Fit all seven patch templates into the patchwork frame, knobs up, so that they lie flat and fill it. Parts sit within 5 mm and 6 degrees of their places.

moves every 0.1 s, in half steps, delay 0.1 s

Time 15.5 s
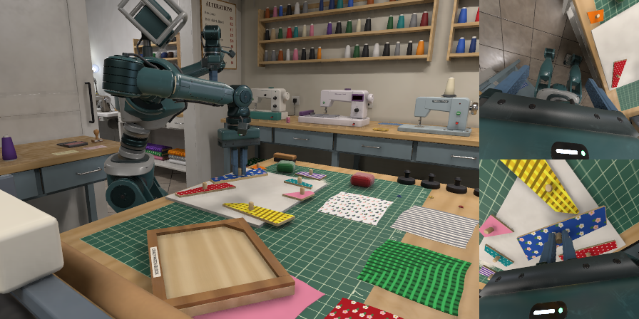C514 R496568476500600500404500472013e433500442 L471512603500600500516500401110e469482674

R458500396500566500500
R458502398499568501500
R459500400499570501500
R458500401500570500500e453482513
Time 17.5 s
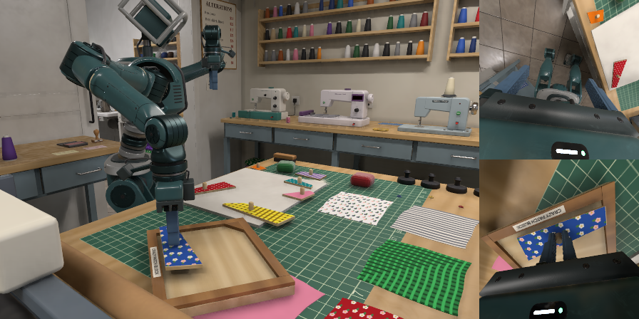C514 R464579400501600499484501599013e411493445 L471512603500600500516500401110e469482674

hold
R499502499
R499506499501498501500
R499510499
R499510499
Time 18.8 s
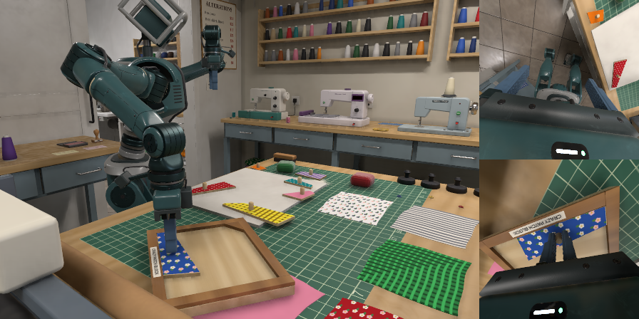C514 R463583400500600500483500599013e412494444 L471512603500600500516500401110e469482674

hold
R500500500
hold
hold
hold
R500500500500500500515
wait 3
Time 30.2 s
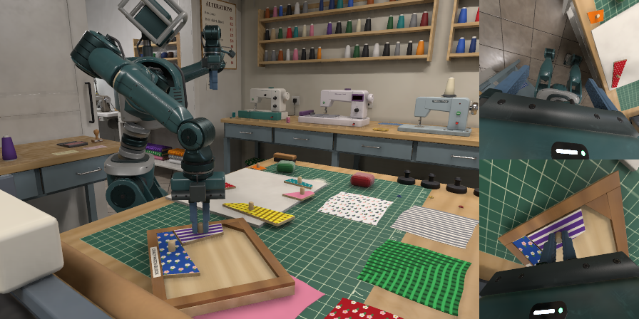C514 R475583419499600503600501506013e418488444 L471512603500600500516500401110e469482674

R494506502
hold
R499504501
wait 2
R500500500500500500500
hold
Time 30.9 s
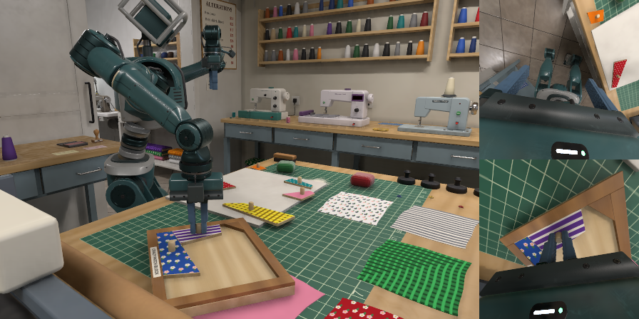C514 R474583420499600503600500506013e417487445 L471512603500600500516500401110e469482674

hold
hold
R500500500500500500515
hold
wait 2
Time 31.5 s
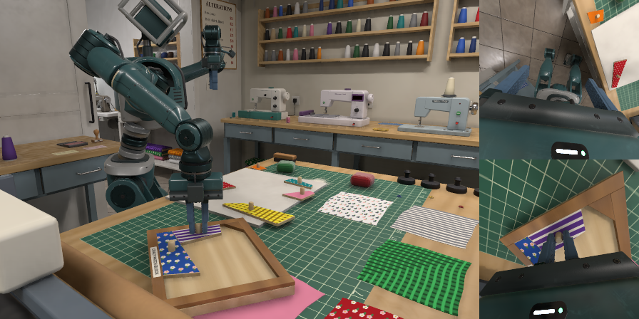C514 R474584420499600503600500506021e417487445 L471512603500600500516500401110e469482674

R500496500
R500480500
R504462504500496500505
R517442519500484500500
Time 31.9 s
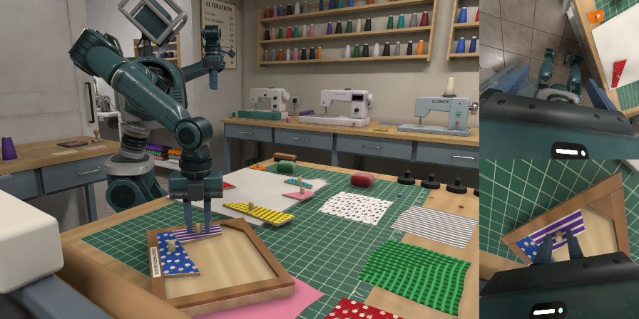C514 R474583420499600503600501506028e417486445 L471512603500600500516500401110e469482674

R536436537500470500500
R556456557501456499500
R571480571500444497500
R575496572499438499500e539532487
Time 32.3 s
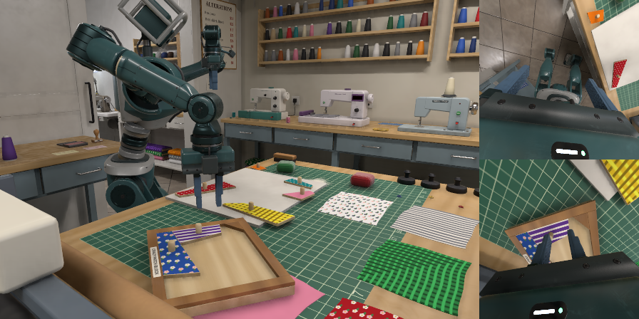C514 R482570427499600503596500527033e416484446 L471512603500600500516500401110e469482674

R574500571499436499500
R570500569500434497500
R567500569500432497500
R568500568499432499500
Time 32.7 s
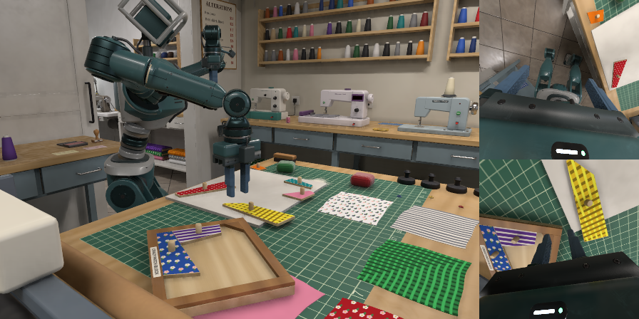C514 R496569441499600502577499564033e426491443 L471512603500600500516500401110e469482674

R567500566499432499500
R566500565500432497500
R567500566500432497500
R568500568499432499500
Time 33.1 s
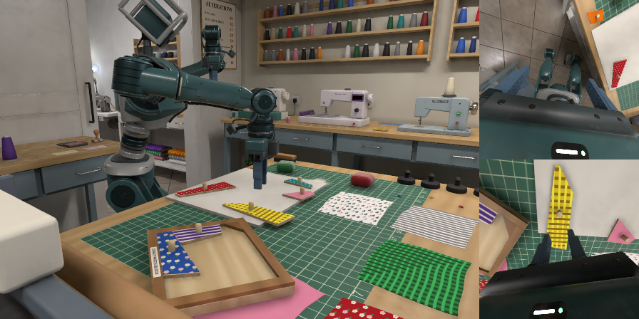C514 R513569458500600501528499596033e440501443 L471512603500600500516500401110e469482674

R570500566499432499500
R571500568499434499500
R571500571499436499500e583542539
R571504571499440499500
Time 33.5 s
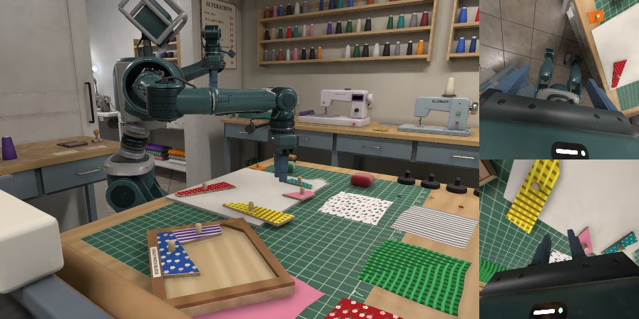C514 R526569471500600501482499598033e457515448 L471512603500600500516500401110e469482674

R567508566499448499500
R555520556499458499500
R542524541499468499500
R526526523500480500500
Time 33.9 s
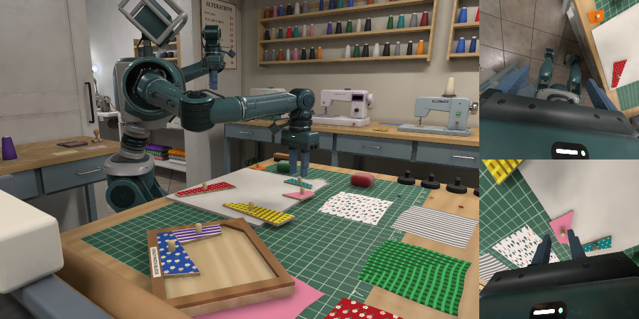C514 R542571487500600500440500580033e473521458 L471512603500600500516500401110e469482674

R512522511501488499500
hold
hold
hold
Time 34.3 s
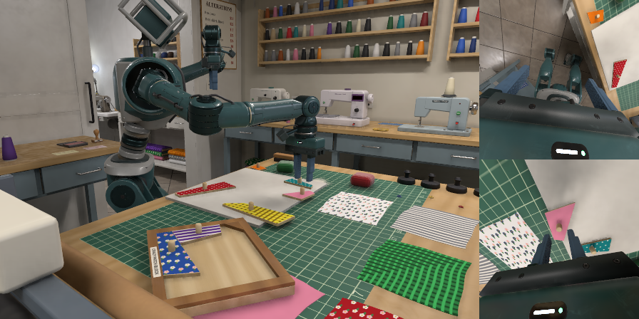C514 R546576491500600501432499573033e476523461 L471512603500600500516500401110e469482674

hold
R499520499
R499538499
R499542499
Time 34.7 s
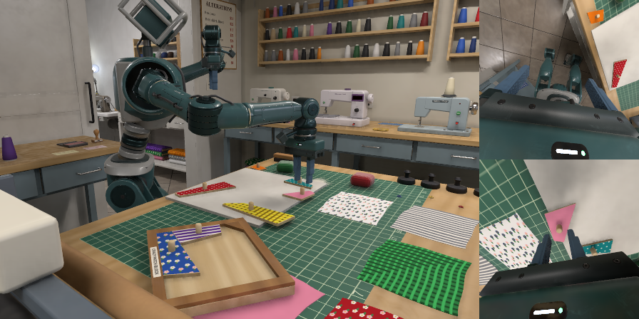C514 R546577490500600501432500573033e476524461 L471512603500600500516500401110e469482674

R500536500
R499528501
R500516500
hold
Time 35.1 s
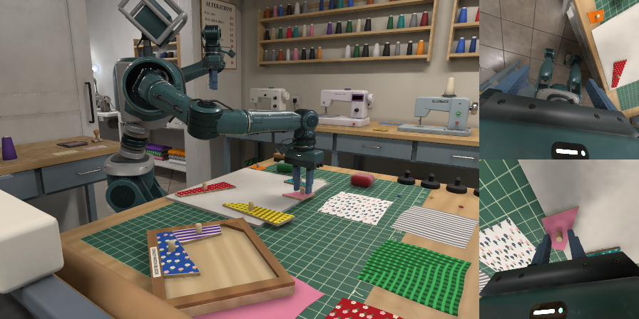C514 R545586491500600501432500573033e476526461 L471512603500600500516500401110e469482674

R500502500
R500500500500500500467
R500500500
hold
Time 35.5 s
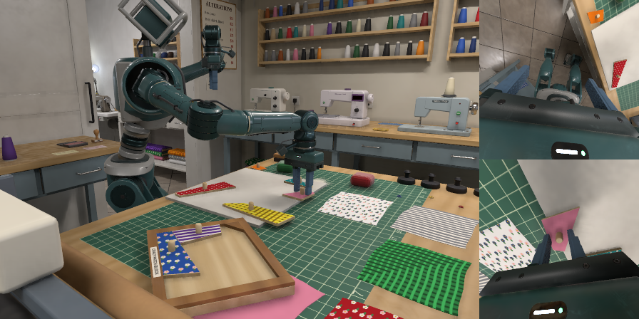C514 R545586490500600501432500573028e476527461 L471512603500600500516500401110e469482674

hold
hold
hold
R500498500
R500484500
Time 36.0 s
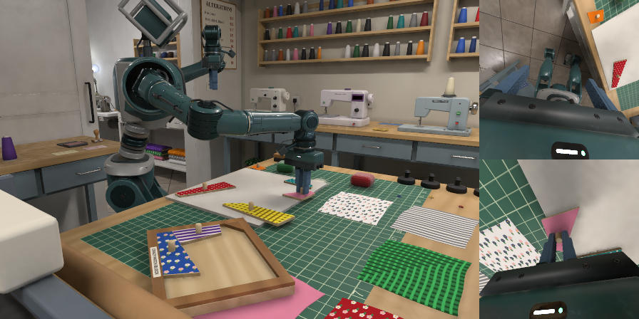C514 R545586490500600501432500573013e476527461 L471512603500600500516500401110e469482674

R500466500
R500446500
R500434500
R500442500
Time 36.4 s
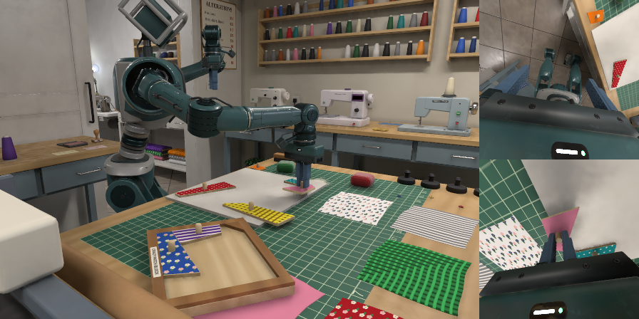C514 R545579490500600501432500573013e476525461 L471512603500600500516500401110e469482674

R500460500499500501500
R500478500
hold
hold
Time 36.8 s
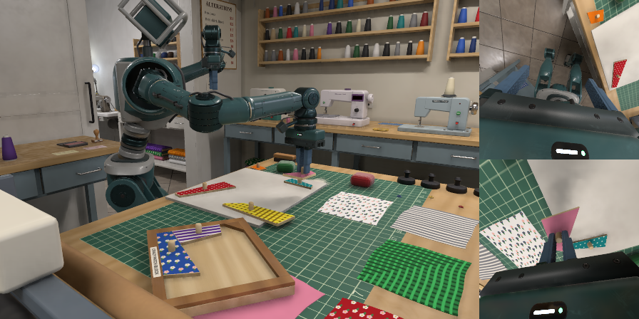C514 R545570490500600500432500573013e476522461 L471512603500600500516500401110e469482674

hold
B498498500
B491492501
B482483502
B474476502
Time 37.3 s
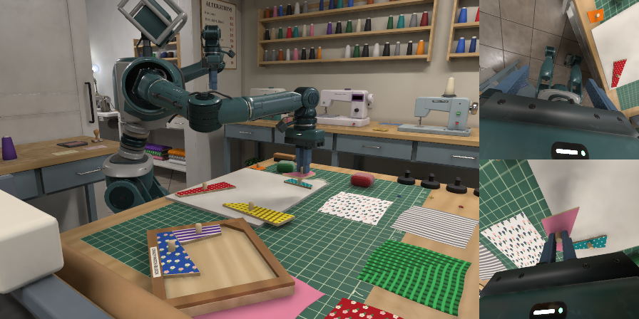C514 R544570489500600500432500573013e475522459 L470512602500600500516500401110e468482673

B470472502
B470472502
B473475502
B479481502
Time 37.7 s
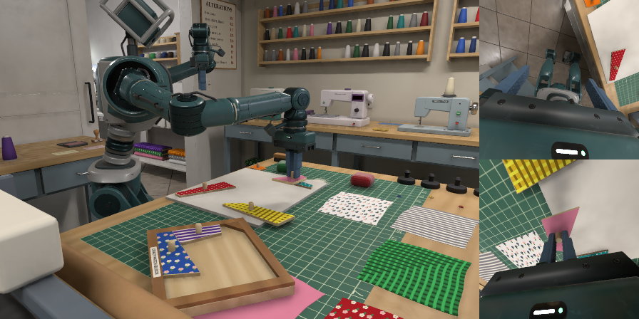C514 R534570476500600500431500573013e466522446 L459512588500600500517500401110e457482660

B488489501
hold
hold
hold
